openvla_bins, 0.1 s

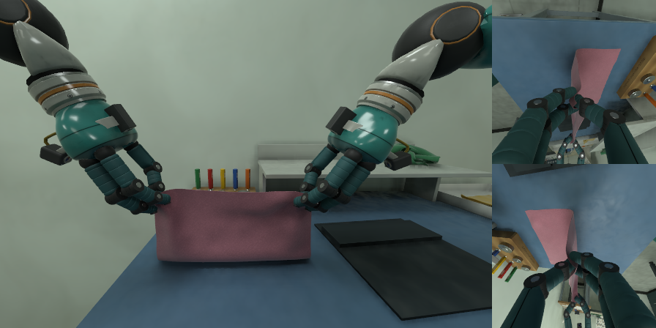R 96 55 257, -50 81 30, 2 36 -93, 0, tips 0 -5 146, 12 1 147, -12 4 148. L -138 54 250, 43 84 34, -2 -36 93, 0, tips 0 5 145, 12 -4 148, -12 2 146. Base. Head 0 11. Camera 1090, 0 -98 -20

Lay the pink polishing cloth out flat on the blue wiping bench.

127 135 124 131 128 128 0 128 128 128 128 128 128 128 128 128 129 136 124 130 127 128 0 128 128 128 128 128 128 128 128 128 128 128 128 128 128
